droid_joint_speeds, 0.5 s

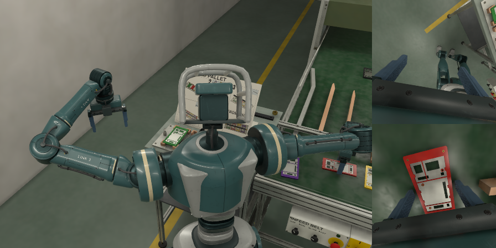R joints 63 112 -97 83 -75 60 -87, 168 -686 17, -1 0 -100, 80 -59 -1, 87. L joints 132 67 -98 113 -61 111 -129, 343 304 331, -1 0 -100, 0 -100 0, 110. Torso joints 456. Base. Camera -735 284 1121, 77 -20 -60, -26 -96 -1

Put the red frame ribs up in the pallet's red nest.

[-0.01, -0.02, 0.00, -0.01, -0.01, -0.01, 0.03, 0.57, 0.00, 0.00, 0.00, 0.00, 0.00, 0.00, 0.00, 0.00, 0.000, 0.000, 0.000, 0.000]
